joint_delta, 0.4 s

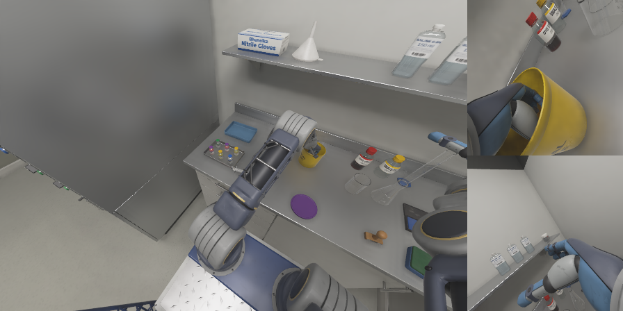R joints 12 -45 -3 146 16 -13 64, 501 -203 564, 94 32 -6, 33 -94 12, 81, tips 13 -10 103, 18 89 104, 3 90 105, -11 90 102. L joints -11 61 -1 73 53 18 -70, 862 -37 52, 0 0 -100, -84 55 0, 2, tips 14 -26 90, 16 -45 91, 5 -37 55, -9 -35 49. Torso joints 655. Camera 129 40 742, 56 34 -76, 52 -85 0

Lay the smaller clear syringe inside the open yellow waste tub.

L511518520495503483483498t500498499i501503498m500500500r500500500
